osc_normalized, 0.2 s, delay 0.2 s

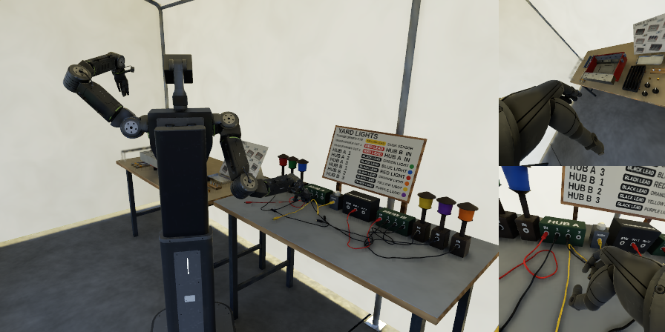R 117 -589 896, 49 10 -87, 18 -98 -2, 15, tips 14 20 90, 14 59 92, 6 37 62, -8 34 55, -18 33 50. L 479 305 1435, 0 0 -100, -100 0 0, 81, tips 13 10 103, 18 -89 104, 3 -90 105, -11 -90 102, -24 -88 86. Base. Camera -1462 -54 1570, 95 -16 -28, -16 -99 0

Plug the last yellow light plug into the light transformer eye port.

[0.002, 0.046, -0.005, -0.003, 0.000, 0.184, 0.62, 0.000, 0.000, 0.000, 0.000, 0.000, 0.000, 0.000, 0.000, 0.000, 0.000, 0.000, 0.000, 0.000, 0.000, 0.000, 0.000, 0.000, 0.000, 0.000, 0.000, 0.000, -1.00, 0.000, 0.000, 0.000, 0.000, 0.000, 0.000, 0.000, 0.000, 0.000, 0.000, 0.000, 0.000, 0.000, 0.000, 0.000, 0.000, 0.000, 0.000]
